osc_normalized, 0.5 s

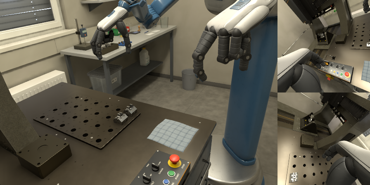R 717 113 343, 0 0 -100, 99 15 0, 115, tips 21 -2 177, 34 135 178, 9 135 178, -14 57 94, -30 55 85. L 459 580 390, 0 -1 -100, -100 -8 0, 113, tips 21 2 177, 34 -131 178, 9 -134 178, -14 -57 94, -31 -55 85. Camera 784 1075 612, -15 -88 -45, -98 21 -7

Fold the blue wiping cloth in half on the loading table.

[-0.341, 0.334, -0.474, 0.031, 0.010, 0.361, -0.12, 0.001, 0.103, 0.002, 0.000, -0.110, 0.003, 0.000, -0.115, 0.000, 0.000, 0.000, 0.000, 0.000, 0.000, 0.000, -0.027, -0.437, -0.579, -0.018, -0.006, 0.199, -0.09, 0.000, -0.103, 0.002, 0.000, 0.107, -0.001, 0.000, 0.115, 0.000, 0.000, 0.000, 0.000, 0.000, 0.000, 0.000]
